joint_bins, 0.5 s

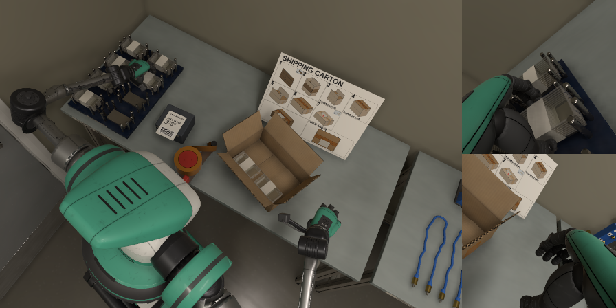R joints 85 102 -59 134 -98 61 -148, 431 -333 1059, 14 2 -99, 99 8 14, 62, tips 15 8 125, 21 86 125, 4 86 126, -13 86 122, -27 88 109. L joints 59 102 -74 104 57 -23 44, 477 551 875, 20 6 -98, -95 -25 -21, 51, tips 15 -12 124, 23 -78 125, 6 -78 125, -10 -40 63, -21 -40 56. Torso joints 228. Base. Camera -2 -267 2122, 35 24 -91, 69 -72 8

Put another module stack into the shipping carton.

128 128 128 128 128 128 128 166 128 128 128 128 128 128 128 128 128 128 128 128 128 128 128 130 139 151 135 170 108 92 96 128 128 128 128 128 128 128 128 128 128 127 125 128 127 125 128 128 128 128
